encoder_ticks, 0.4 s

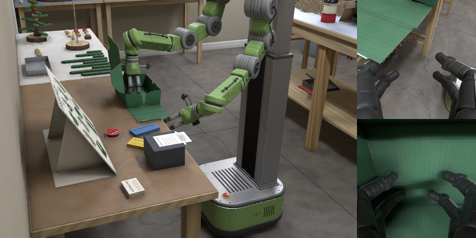R joints -17 19 44 42 44 -126 -27, 599 -39 857, 7 0 -100, 2 100 0, 70, tips 19 -37 145, 18 49 145, -18 28 145, -18 -27 145. L joints 35 -18 65 36 93 -117 28, 490 241 806, 35 -74 -57, -91 -42 -1, 61, tips 19 38 147, 18 -39 147, -18 -39 147, -18 38 147. Torso joints 678. Base. Camera 1092 1734 1574, -35 -84 -42, -92 38 1
1850,2267,2548,2526,2543,611,1740,70,19,-37,145,18,49,145,-18,28,145,-18,-27,145,2450,1849,2791,2458,3107,722,2361,61,19,38,147,18,-39,147,-18,-39,147,-18,38,147,678,0,0,2048

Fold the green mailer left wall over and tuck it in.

1849,2255,2531,2539,2520,639,1725,27,19,-26,145,18,21,144,-18,22,145,-18,-22,144,2447,1853,2789,2456,3106,723,2362,61,19,39,147,18,-39,147,-18,-39,147,-18,39,147,678,0,0,2048
